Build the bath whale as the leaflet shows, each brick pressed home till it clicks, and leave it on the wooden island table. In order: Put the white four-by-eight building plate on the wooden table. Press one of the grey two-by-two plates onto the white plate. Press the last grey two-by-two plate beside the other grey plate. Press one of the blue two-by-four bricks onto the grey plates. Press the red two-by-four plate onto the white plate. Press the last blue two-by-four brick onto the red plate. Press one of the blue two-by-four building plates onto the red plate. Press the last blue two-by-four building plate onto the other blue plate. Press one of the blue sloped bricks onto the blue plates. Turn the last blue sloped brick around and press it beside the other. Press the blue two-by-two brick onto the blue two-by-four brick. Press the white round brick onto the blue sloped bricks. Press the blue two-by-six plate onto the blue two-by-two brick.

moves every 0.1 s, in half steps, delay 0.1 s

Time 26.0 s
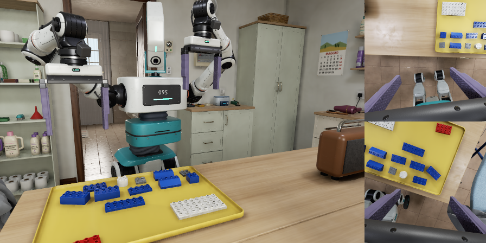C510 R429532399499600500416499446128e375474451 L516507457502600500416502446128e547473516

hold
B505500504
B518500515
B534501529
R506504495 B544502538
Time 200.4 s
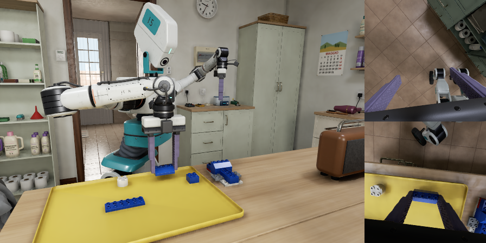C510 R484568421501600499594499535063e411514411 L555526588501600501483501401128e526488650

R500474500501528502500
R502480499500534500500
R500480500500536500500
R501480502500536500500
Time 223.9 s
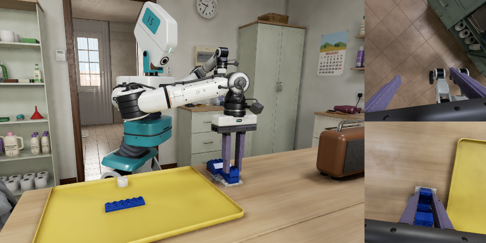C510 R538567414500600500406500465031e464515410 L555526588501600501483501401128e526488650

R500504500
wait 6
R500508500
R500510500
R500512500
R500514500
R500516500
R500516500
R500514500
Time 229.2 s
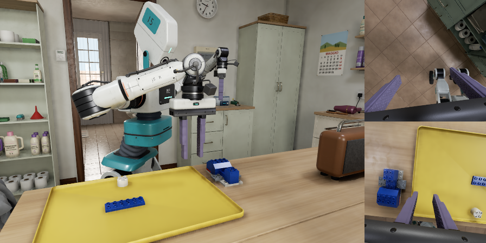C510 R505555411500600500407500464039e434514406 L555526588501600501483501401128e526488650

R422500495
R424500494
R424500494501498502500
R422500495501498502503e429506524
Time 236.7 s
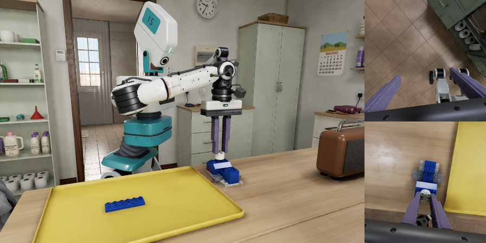C510 R532557432500600500406500465025e462511409 L555526588501600501483501401128e526488650

hold
R500502500
hold
R498504501
R498504501500502500500
hold
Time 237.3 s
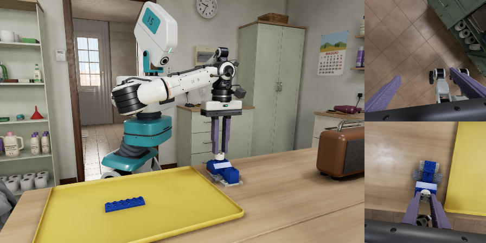C510 R531558432500600500406500465025e462511409 L555526588501600501483501401128e526488650

R500502500
Re497492500
R500502500
hold
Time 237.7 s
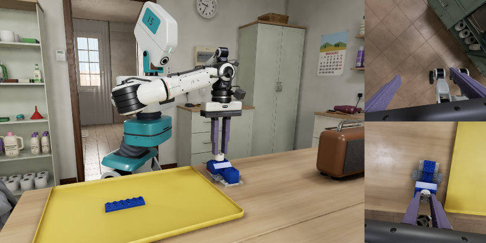C510 R531559432499600500406499466025e462511409 L555526588501600501483501401128e526488650

hold
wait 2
R500502500
R502504499
R502504499
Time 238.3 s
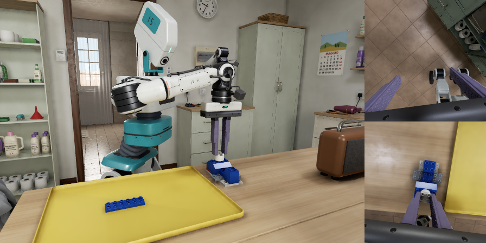C510 R531559432500600500406500465025e461510409 L555526588501600501483501401128e526488650

R500502500
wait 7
R500502500
hold
hold
hold
hold
hold
R499504498
R499506498
R500508500
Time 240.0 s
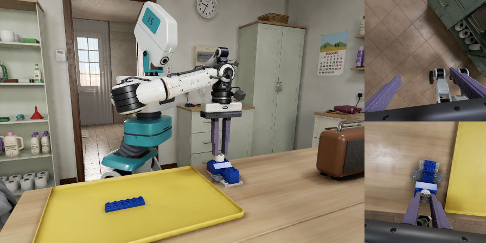C510 R531559432500600500406500465025e461511409 L555526588501600501483501401128e526488650

R500510500
R500512500
hold
R500514500
R500514500
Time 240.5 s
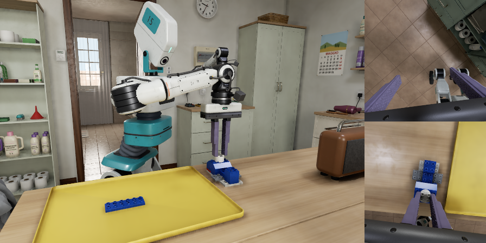C510 R531560432500600500406500465025e461511409 L555526588501600501483501401128e526488650

R499514498
R499516498
hold
R499518498
hold
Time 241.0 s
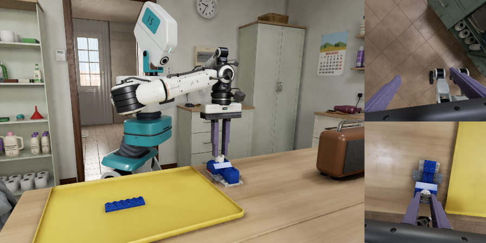C510 R532560432500600500406500466025e461511409 L555526588501600501483501401128e526488650

R499520498
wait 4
R499516498
R499512498
R499508498
R499506498
R499504498
hold
hold
R499500498498498501515
R499498498498498501513
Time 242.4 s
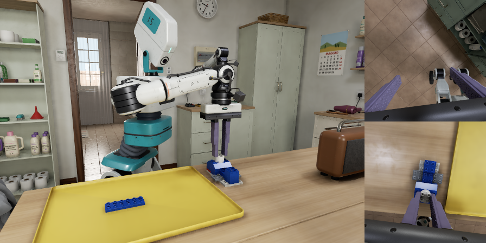C510 R531560432500600500406500465025e461511409 L555526588501600501483501401128e526488650

R500498500501500502500
hold
R500500500
hold
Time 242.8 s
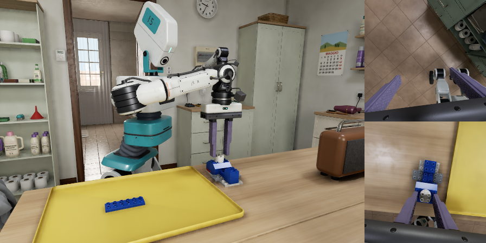C510 R531560432499600501406500465038e461511409 L555526588501600501483501401128e526488650

hold
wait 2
R500488500
R497474497500500500503
R488464489
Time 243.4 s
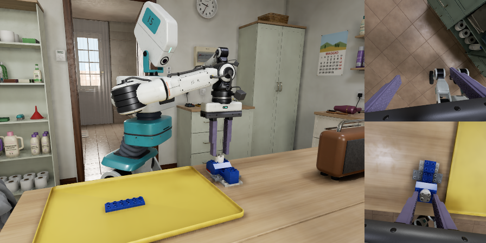C510 R531558431499600500406499465038e461511409 L555526588501600501483501401128e526488650

R476464481500500500508
R458476470
R446492462500500500506
R442500457
